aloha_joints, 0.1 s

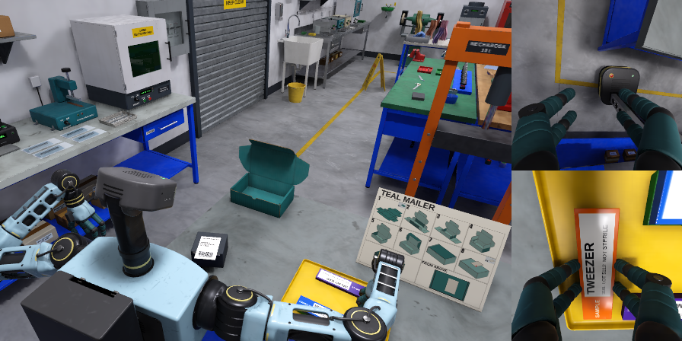R joints 68 83 -76 77 -91 82 92, 428 -560 18, 0 0 -100, 13 99 0, 42, tips 19 -28 130, 19 30 130, -19 30 130, -19 -28 130. L joints 123 119 -99 132 -78 112 -69, 257 411 149, 1 -17 -98, 4 -98 17, 59, tips 19 38 131, 19 -37 131, -19 -38 131, -19 38 131. Torso joints 628. Base. Camera -357 -436 950, 80 30 -51, 37 -93 2
[2.150, 2.072, -1.726, 2.297, -1.354, 1.960, -1.198, 0.53, 0.019, 0.038, 0.131, 0.019, -0.037, 0.131, -0.019, -0.038, 0.131, -0.019, 0.038, 0.131, 1.193, 1.442, -1.326, 1.351, -1.586, 1.433, 1.608, 0.38, 0.019, -0.028, 0.130, 0.019, 0.030, 0.130, -0.019, 0.030, 0.130, -0.019, -0.028, 0.130, 0.628, 0.000, 0.000, 0.000]

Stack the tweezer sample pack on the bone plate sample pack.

[2.150, 2.071, -1.726, 2.297, -1.354, 1.960, -1.197, 0.53, 0.019, 0.038, 0.131, 0.019, -0.038, 0.131, -0.019, -0.038, 0.131, -0.019, 0.038, 0.131, 1.207, 1.447, -1.316, 1.363, -1.590, 1.459, 1.606, 0.25, 0.019, -0.013, 0.127, 0.019, 0.004, 0.122, -0.019, 0.004, 0.122, -0.019, -0.005, 0.123, 0.628, 0.000, 0.000, 0.000]
